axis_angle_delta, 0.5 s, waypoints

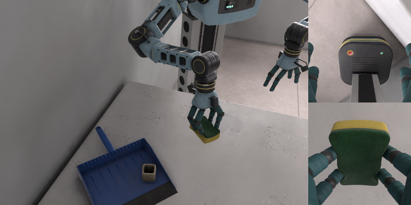R 510 -392 99, 26 -4 -97, -7 100 -6, 46, tips 19 -29 132, 19 32 131, -19 32 132, -19 -30 132. L 410 51 82, 0 0 -100, 0 -100 0, 112, tips 19 66 131, 19 -66 131, -19 -66 131, -19 66 131. Camera 1074 -856 789, -69 33 -64, 43 90 0

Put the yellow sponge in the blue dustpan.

right position: 1.2 -21.6 0.5; rotation: -0.27 -0.44 -0.86 17.7; gripper: 3.0; thumb: 0.0 0.4 -0.1; index: 0.0 -0.6 -0.1; middle: 0.0 -0.5 -0.1; ring: 0.0 0.4 -0.1
left position: 0.0 0.0 0.0
